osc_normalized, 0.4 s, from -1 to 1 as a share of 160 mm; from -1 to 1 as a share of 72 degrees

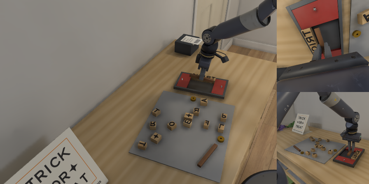R 622 -7 855, 9 4 -99, -37 93 0, 13. Camera 138 851 1553, 58 -52 -63, -71 -70 -7

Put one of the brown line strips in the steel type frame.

[0.002, -0.003, -0.011, -0.001, 0.002, -0.006, 0.87]
